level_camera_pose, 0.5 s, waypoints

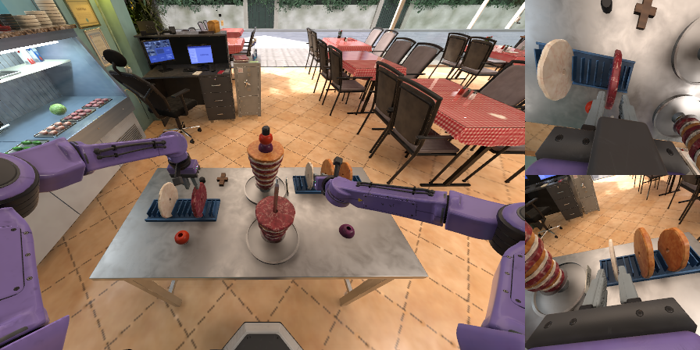R 242 532 525, -1 53 85, 100 0 1, 23. L -281 523 471, 0 100 8, 100 0 1, 29. Base. Head 0 45. Camera 718, 0 70 71, 100 0 0
R560633381499553585600500501023 L430631368500600508600500501029 B500500500 E500500

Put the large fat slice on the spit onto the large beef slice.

R560647390499553585600500501023
